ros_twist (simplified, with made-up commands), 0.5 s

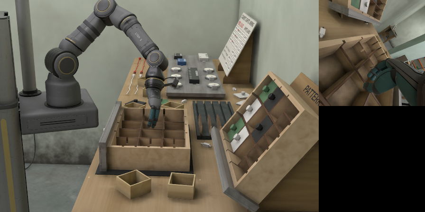R 317 -319 79, -16 8 -98, -28 -96 -3, 16, tips 13 25 104, 17 53 106, 3 54 105. Base. Camera -85 -1601 593, 30 90 -32, 95 -31 1

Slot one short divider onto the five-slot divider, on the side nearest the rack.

twist: {linear: {x: 0.092, y: 0.017, z: 0.042}, angular: {x: 0.02, y: -0.07, z: 0.50}}
gripper: {position: 0.016}
thumb: {thumb_x: 0.000, thumb_y: 0.000, thumb_z: 0.000}
index: {index_x: 0.000, index_y: 0.000, index_z: 0.000}
middle: {middle_x: 0.000, middle_y: 0.000, middle_z: 0.000}
cmd_vel: {linear: {x: 0.000, y: 0.000}, angular: {z: 0.000}}
